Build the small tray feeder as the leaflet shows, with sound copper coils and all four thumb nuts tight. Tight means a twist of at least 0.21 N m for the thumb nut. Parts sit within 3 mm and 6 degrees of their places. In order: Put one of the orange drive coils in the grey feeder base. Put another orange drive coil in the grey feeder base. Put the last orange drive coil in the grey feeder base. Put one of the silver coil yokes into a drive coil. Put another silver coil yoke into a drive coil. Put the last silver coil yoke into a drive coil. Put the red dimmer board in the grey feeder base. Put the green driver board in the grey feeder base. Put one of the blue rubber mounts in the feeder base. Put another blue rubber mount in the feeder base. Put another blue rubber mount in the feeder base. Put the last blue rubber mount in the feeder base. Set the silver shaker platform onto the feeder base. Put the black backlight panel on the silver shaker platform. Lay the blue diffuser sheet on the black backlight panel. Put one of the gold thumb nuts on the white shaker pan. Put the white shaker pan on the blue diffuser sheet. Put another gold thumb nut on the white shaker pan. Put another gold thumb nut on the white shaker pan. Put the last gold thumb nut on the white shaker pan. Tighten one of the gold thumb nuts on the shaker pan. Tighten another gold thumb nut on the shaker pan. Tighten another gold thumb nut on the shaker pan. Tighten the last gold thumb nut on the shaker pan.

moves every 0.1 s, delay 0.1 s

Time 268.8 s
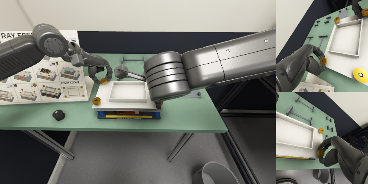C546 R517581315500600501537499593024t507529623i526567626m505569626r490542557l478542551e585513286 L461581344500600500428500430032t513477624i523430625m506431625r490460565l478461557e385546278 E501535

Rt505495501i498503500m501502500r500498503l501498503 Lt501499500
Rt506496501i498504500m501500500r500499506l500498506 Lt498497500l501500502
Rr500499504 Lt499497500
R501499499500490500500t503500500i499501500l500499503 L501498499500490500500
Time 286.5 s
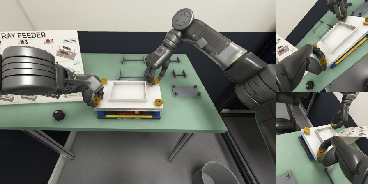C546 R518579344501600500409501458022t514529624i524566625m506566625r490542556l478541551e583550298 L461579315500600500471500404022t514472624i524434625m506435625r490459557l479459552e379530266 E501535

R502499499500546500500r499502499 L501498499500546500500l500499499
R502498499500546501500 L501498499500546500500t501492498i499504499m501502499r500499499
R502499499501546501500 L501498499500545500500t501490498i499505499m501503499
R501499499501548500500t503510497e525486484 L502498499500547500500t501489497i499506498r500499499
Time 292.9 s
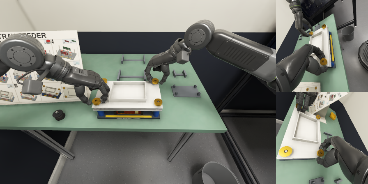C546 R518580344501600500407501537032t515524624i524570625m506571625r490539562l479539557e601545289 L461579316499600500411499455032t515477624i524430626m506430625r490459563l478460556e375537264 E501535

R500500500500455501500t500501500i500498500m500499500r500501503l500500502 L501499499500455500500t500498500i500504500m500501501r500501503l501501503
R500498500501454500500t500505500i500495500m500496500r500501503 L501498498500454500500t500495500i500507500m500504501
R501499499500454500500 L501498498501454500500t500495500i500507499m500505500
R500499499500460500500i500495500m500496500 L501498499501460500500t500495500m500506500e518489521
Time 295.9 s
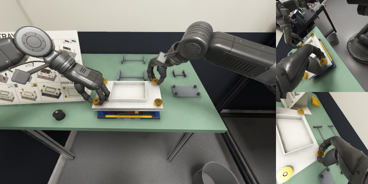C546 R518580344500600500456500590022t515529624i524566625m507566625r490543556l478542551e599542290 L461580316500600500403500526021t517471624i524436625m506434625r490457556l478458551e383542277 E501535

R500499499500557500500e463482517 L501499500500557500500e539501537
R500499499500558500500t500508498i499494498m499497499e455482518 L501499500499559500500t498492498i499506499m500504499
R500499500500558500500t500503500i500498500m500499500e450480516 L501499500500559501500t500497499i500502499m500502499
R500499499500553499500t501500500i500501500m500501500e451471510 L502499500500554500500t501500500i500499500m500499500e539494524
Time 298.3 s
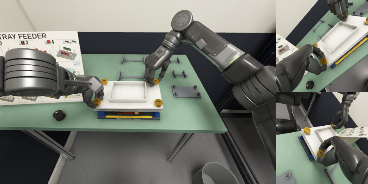C546 R518580344500600499415500447025t515527625i524567626m507567626r490540566l479539559e578551299 L461580316500600500483500401025t515473624i524433626m506432625r490460566l478461559e381528268 E501535

Rt501508497i499493498m499492497r500500497l501500497 Lt501491497i499508498m500507498r500500497l501500497
Rt501510497i499493498 Lt502490498
R502499499501500500500t501509498r500500497 Lt502489497i499508498r500500497l501499497
Rm500494498r500500497l501500497 L502499498r500500497l501499498
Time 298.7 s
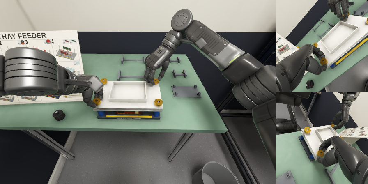C546 R518580344500600500415500447022t515528624i524566625m506566625r490540563l479539557e579551299 L461580316500600500483500401022t515472624i524435626m506436625r490460563l479461557e381528268 E501535

Ll500500498
R502498499500500500500r500500497 Lr500500497l500500498
Rr500500497l500500498
Lr500499497l500499498
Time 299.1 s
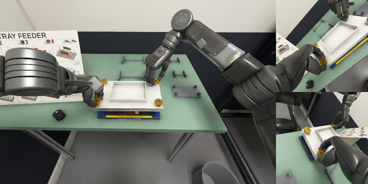C546 R518580344500600500415500447022t515528624i524566625m506566625r490540560l479539554e579551299 L461580316500600500483500401022t515472624i524435626m506436625r490460559l479460554e381528268 E501535

hold
R502499499500506500500r500501498l500501499 L502498498500506500500
R502499499500523500500 L502499498499523500500r500499498l500499498
R502499499501540500500 L502499498499539500500
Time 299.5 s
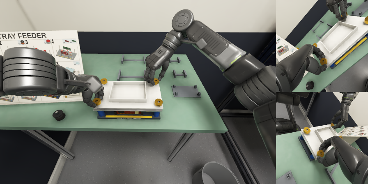C546 R518580344500600500412500453022t514528624i524566625m506565625r490540558l479540552e579551299 L461580315500600500477500403022t514472624i524435626m506435625r490459558l479459553e380528267 E501535

R502499499501547500500r499501499l500501499e542500482 L501499498500546500500
R502498499501547501500 L501499498500547500500r499499499
R502498499500546501500 L501499499500546499500
R502499499500548501500r500501499l500501499 L501499499500548499500
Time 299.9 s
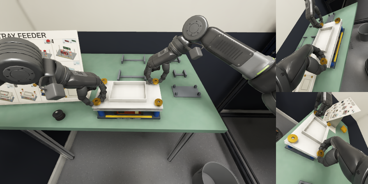C546 R518580344501600500403501523022t514529624i524566625m506565625r490541557l478541551e597551291 L461580316499600500419499442022t514472624i524435626m506435625r490458556l478458551e374537263 E501535

R502499499501548500500 L501499498500548499500
R502499498501549500500e510481492 L501499498500549500500
R502499498501549501500 L501499499500549500500
R501499498501551501500e490487505 L501499499500550500500e525505532
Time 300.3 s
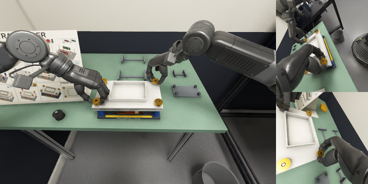C546 R518579344501600500439501579022t515529624i524566625m506565625r490542556l478542551e602543288 L461580316500600500400500507022t514472624i524435626m506436625r490458556l478458551e379541271 E501535

R501499498500553500500 L501499499500553500500
R501499499500555500500 L501499499500555500500
R501499499501557499500 L501499499500556501500e540500535
R500499499501558499500t501505499i499496499m500498500e453486519 L501499499500557501500t501494499i499505499m500502499
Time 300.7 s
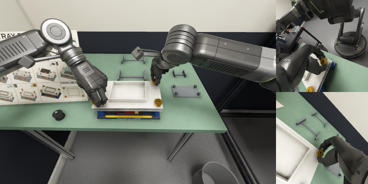C546 R518580344500600500512501599021t515529624i524566625m506564625r490542556l478542551e590539293 L461580316500600500434500575022t515472624i524435626m506436625r490458556l478458551e393543285 E501535

R499499499500559499500t500501500i500499500m500501500e448478515 L501499499500559501500t500499500i500501500m500501500e543493528
R500498499500541500500t500499500i500501500m500502500e461478508 L500499499500541501500t500501500i500499500m500499500
R500498499501499499500i500503500m500503500 L500499499500498501500t499501500i500498500m500498500
R501499499500461500500t501499500i500503500m500503500e533500489 L499499499500460501500t499502500i500498500m500497500e474500484
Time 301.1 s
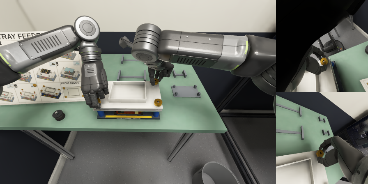C546 R518580344500600500557500582025t514526624i524567625m506566625r490542556l478542551e578532297 L461580316500600500476500597025t515474624i524433626m506435625r490458556l478458551e403542292 E501535

R501499498500444500500t501498500i500504500m500503500 L499499499500444500500t500502500i500497500m500497500
R501498498500441500500m500503500e547512481 L500498498501441500500t500503500m500497500e459497468
R501498499500442500500 L500498498501442500500t500502500
R501498499500444501500t500499500r500498503l500499501 L500498499501444500500t500501500i500498499m500498500r500500503l500501504
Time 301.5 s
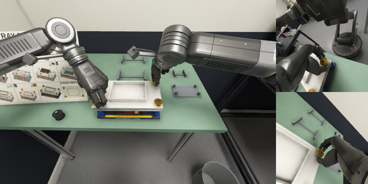C546 R518580344502600499481501598030t515525624i524571625m506570625r490542556l478542551e596536290 L461580316499600500414499551031t515476624i524430626m506431625r490458556l478458551e387541280 E501535

R501500499500447501500t500499500m500501500r500498506l501498505 L500499499500447499500r500501503l500501503e469497465
R501499501500449501500t500499500r500499505l500498504e513518495 L501498499501449499500r500502507l501502506
R501498500500451502500r500500503 L501498499501450499500r500500504l500501503
R501497500500452502500r500500502l500499504 L501498499501452499500m500498501r500500504l500500503
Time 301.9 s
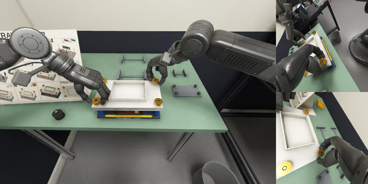C546 R518579344502600500421502561032t515524624i524571625m506571625r490540561l478540555e602543288 L461580316499600500402499481032t515477624i524429625m506430625r490459562l478461556e377538266 E501535

R501499500500453501500r500500502e483527513 L501499498501453499500i500501500r500500502l500500502
R500499500500454501500r500500502l501500504 L501498498501454499500r500500502l501501502
R500500500500454501500i500499500m500499500r500500503 L501498499500455499500i500500501m500501500r500501503l501501502
R500499500501455500500t500504500i500495500m500495500r500500503 L501499499500455500500t500496500i500504500m500505500e509483507
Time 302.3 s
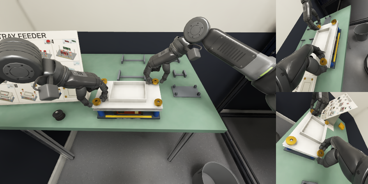C546 R518580344500600499400500507032t515524624i524571625m506571625r490540564l478539559e596551292 L461580316500600500429500430032t515477624i524429625m506429625r490459564l478461558e374535262 E501535

R500499500501454500500 L501499499500454500500i500505500
R500499499500459500500t500504500i500495500m500495500e460493515 L501498499501459500500t500496500i500506500m500505500e518488521
R501499498500475500500t500504500i499499500m500501500 L501498499501475500500t500496500i500505500m500501500
Rt500499500i499499500m500499500 L501499499500490500500t501498500i500501500m500502499
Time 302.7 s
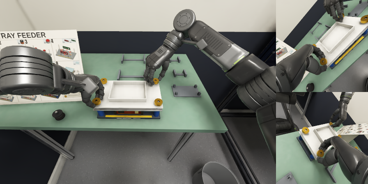C546 R518580344500600500414500450025t515527624i524567626m506567626r490540566l479539559e581551299 L461580315500600500480500402025t514474624i524434626m506433626r490460566l479461559e379529266 E501535

Rt500504499i499498499m500497499r500500499 Lt501494499i499501499m500504498r500500498l500500499
Rt501506498i500495499m500494498r500500497l500500497 Lt501492498i499503499m500505498r500500497l501500497
Rt501505499m500495499 Lt501494498i499503499
R501498500500500500500t501506499m500495498r500500497l501500497 Lt501493498i499505499m500506498r500500497l501499497
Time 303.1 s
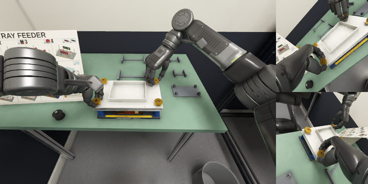C546 R518580344500600500415500447023t515529624i524565625m506567625r490540564l479539557e579550299 L461580315500600500483500401023t515472624i524435625m507434625r490460563l479461557e380528268 E501535

R501498500500506500500r500500497l501501498 L501498499500506501500r500500497l501499497
R501499499500523500500t500507498i499496499l501501498 L501499499500523501500
R501499499501539500500t500508498i499495499m500494498r500500497l500500498 L501499499500540500500i500504499r500500497l500500498
R501499499501546500500t500509498r500500497l500500498e541501482 L500499499500546499500l500500498
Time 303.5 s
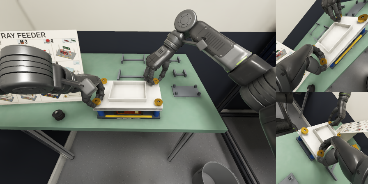C546 R518580344501600500406501466022t515529624i524566625m506567625r490540561l479540555e583551298 L461580315499600500463499407022t516472624i523435625m507435625r490460561l479460554e379530266 E501535

R501499499500546500500l500500498 L500498499500546499500t500491498r500499497
R502499499500547501500r500501497l500501498 L500498499500546500500t500490498i499505499m499506499l500499498
R502499499501548501500l500501498 L501499499500547500500t499489497m499507498r500499498
R502499499501548501500e518483487 L501499499500548500500r500499498
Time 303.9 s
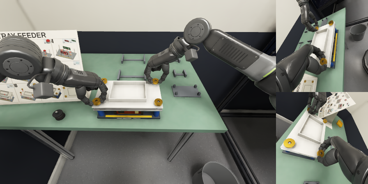C546 R518580344501600500408501539022t515530624i524565626m506567625r490541557l479541552e600549290 L461580316499600499410499457022t516472624i524435625m506435626r490459557l478460552e375539264 E501535

R501499499501549500500 L501499500500549500500l500499499
R501499499500549500500i499495498r499501499l500501499e499486499 L501499500500549500500
R501499499501550500500 L501499500500550500500r499498499
R501499499501553500500 L501499500500553500500
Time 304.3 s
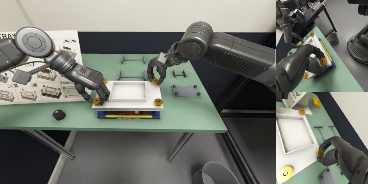C546 R518580344501600499447501585022t515529624i524565625m506567625r490541556l478542551e602544288 L461580316500600500401500516022t515472624i524435625m506435625r490458556l478459551e379542272 E501535

R501499499501555500500r500502499 L501499500500555500500e535502535
R501499500500557500500 L501499500500557500500
R501499500500558500500t500505499i499497500m500496499r500501500e454486519 L502499499501558501500t499494499i500503499m500504499e543498533
R501499499500558500500t500501500i500499500m500499500r500499500e450478514 L502499499501558501500t500499500i500501500m500501500e542494528
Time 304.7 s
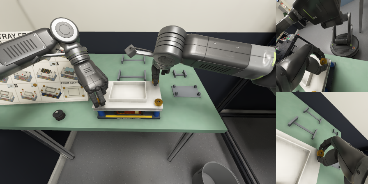C546 R518580344500600500523500597022t516529624i524565625m507567625r490543556l478542551e590538294 L461580316501600500442501582022t516472624i524435626m506435625r490457556l478458551e393543285 E501535

R502498498501541499500t500500499i500501500m500501500e462477507 L502498499500541501500t500501500i500499500m500499500
R502498498501499499500t500499500i500502500m500502500r500499500 L502499499500499501500t499501500i500498500m500498500e502494500
R502499498500461500500t500499500i500503500m500503500 L501499499501461502500t499502500i500498500m500497500e475498484
R502499498499444501500t500498500i500503500m500504500 L500498498501445502500t499502500i500498500m500497500
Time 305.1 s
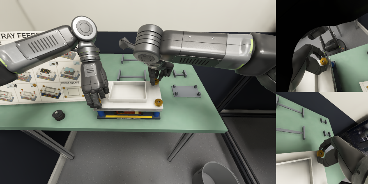C546 R518580344501600500542500591027t516526624i524567625m507569626r490542556l478542551e583531295 L461580316500600500458500591026t516474624i524433626m506433626r490457556l478458551e399541289 E501535

R501499499500441500500e547513482 L500499499500442501500t500503500i499497500m500497500e460501469
R501499499500441500500m500501500 L499499499500442500500
R500498499500443501500t500498500i500501500r500499504l500499501 L499499499501444500500e464496463
R501498499500448502500l501497503 L499499498501449500500t500499500i500499500m500499500r500502502l500501502
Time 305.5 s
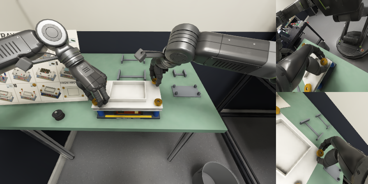C546 R518580344502600499463502593031t516525624i524570625m507571626r490542557l478542551e599537289 L461580316499600499405499533032t515477624i523430626m506430626r490457556l478458551e383541276 E501535

R501497500501451502500r500499504 L500498499501452500500t500499500r500501504l500501503
R501498500501452502500r500499504l501499504 L501499499501453500500r500501503e481491472
R501499501501452501500r500500504l500500503 L501499499501453499500
R500499500500453501500r500500502l500500503e484525513 L501499498501454499500t500501500r500500502l501500502
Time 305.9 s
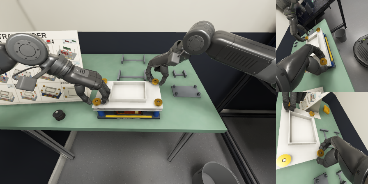C546 R518580344501600500412501548032t516524624i524570625m507571626r490540562l479539555e601545289 L461580316499600500406499466032t516476624i523430626m506430626r490458559l478459554e375538265 E501535

R500499499500454501500r500500502l500500503 L501499498500454500500l501502503
R500499499500455501500t499500500m500499500r500500503l500500504 L501498499500455500500t499500500i500502500m501501500r500501506l501501505
R501498500501455500500t499504500i499495500m500494500 L501498499500455500500t499495500i500506500m501506500r500501506e509480505
R500499500500454500500 L501499499500454500500e515483515
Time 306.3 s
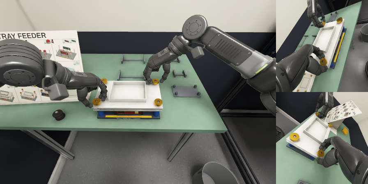C546 R518580344500600500400500493032t515524624i524570625m507571626r490540565l478539559e594551293 L461580316500600500439500421031t515477624i523430626m506430626r490459563l478461558e375534262 E501535

R500499499500457500500t500504500i500495500m500494499 L501498499501457500500t500495500i500506500m500506500l500500501
R501499499500473500500t500504500i500501500m500500499 L501499499501473500500t500496500i500501499m500501499e514495517
Rt500502499i500499499m500498499 Lt501497499i500503499m499504498
Rt501506499i499496499m500496499r500500498l501500498 L500499498500498500500t501492498i500504499m499505498r500500498l501500499
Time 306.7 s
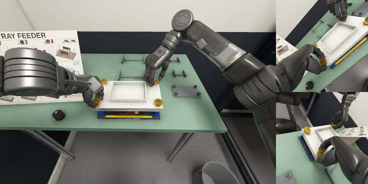C546 R518580344500600500415500447025t515528624i524568626m507567626r490540566l478539560e579551299 L461580315500600500482500402024t515473625i524435626m507433626r490459566l478461559e380528267 E501535

Rt501506498i499494498m500494498r500500497 Lt501489497i499507499m499507498r500500497l501500497
R501499499t501507498i499494499l501500497 Li499507498
R501499499500512500500t501509498m500494498r500500497l501500497 L501499499500512501500t501489497m500508497r500500497
R501499499501531500500t501510498r500500497 L501499499499531501500i499507498r500500497l501499498
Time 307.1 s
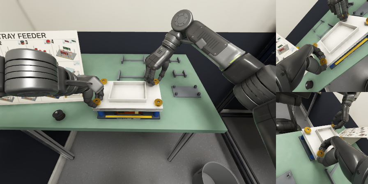C546 R518580344500600500412500452023t515528624i523566625m507566625r490540563l479539557e580551299 L461580315500600500478500403021t515472624i524436625m506434626r490460563l479461557e380529267 E501535

R502499499501544500500t501509498l501500498e542502484 L500499499499544500500l501499498
R502499499500547500500t501509498i499494499r500500497l500500498 L500499499500547499500t500489497r500500497l501499498
R501499499500546500500m499494498l500500498 L500499499500546499500l500500498
R501499499501547500500r500501497l500500498 L500499499500546499500t499490497m500507498r500499497l500500498
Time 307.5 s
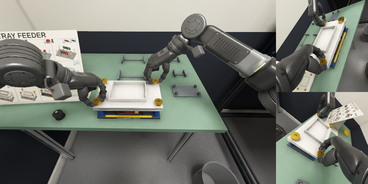C546 R518580344501600500400501504023t515528624i523566626m507566625r490540560l479539555e593551294 L461580315499600500430499429021t516471624i524436625m506434625r490460560l479460554e375535263 E501535

R501499499501548501500l500501498e522484485 L500499499500547499500
R502499499501549501500 L500499500500549499500r500499497l500499498
R501499499501549501500r499501498 L501499500500549500500
R501499499501550500500e495488502 L501499500500549500500
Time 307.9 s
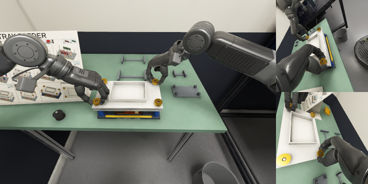C546 R518580344501600500431500573022t515529624i524566626m506566625r490541557l479540552e602544288 L461580316499600500400499497021t516472624i524436625m506434626r490459557l478459552e378541270 E501535

R501499499500551500500i499494498l500501499 L501499500500551500500r500499499l500499499
R501499499500554500500 L501499500500554500500e533503536
R501499499500556500500r500502499l500501499 L501499500500556500500
R501499499501558500500t500508498m500496499r500501499 L501498500500558501500i499505499m500505498r500499499e542499535
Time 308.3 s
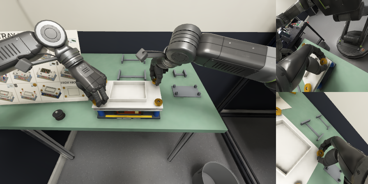C546 R518580344500600499501501600022t515528624i524566625m506565625r490542556l478541551e593538292 L461580316500600501426500567021t516472624i524436625m506435626r490458556l478458551e390543283 E501535

R501499499500558499500t500504499i500497499m500498499e452483517 L502499500500558501500t499496499i499502499m500502499r500499500
R500499499500557499500t500501500i500501500m500501500r500499501e448472512 L502499500500557501500t500501500i500500499m500499500r500501500e541492525
R501499499501525499500t500499500i500502500m500502500r500499501l500499501e475474501 L502498499500525501500i500499500r500501500
R502499499501480500500t500499500i500502500m500502500 L501498499500480501500t499502500i500499500m500498500
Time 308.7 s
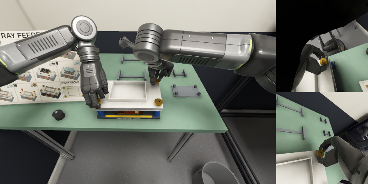C546 R518580344501600500562499578025t514527624i524567625m506566625r490542556l478541551e577529296 L461580316501600500483500598024t516473624i524434625m506433626r490458556l478458551e404541292 E501535

R502499498499451500500t501498500i500503500m500502500 L501499499500451501500t499502500i500498500m500498500e468499479
R501499498499442500500t500498500i500503500m500503500 L501499499500443501500t500504500i500497500m500497500
R501498499500441501500 L500498499500442500500i500497500m500497500
R501498499501443501500i500501500m500502500r500500501 L500498499500443500500e462500465
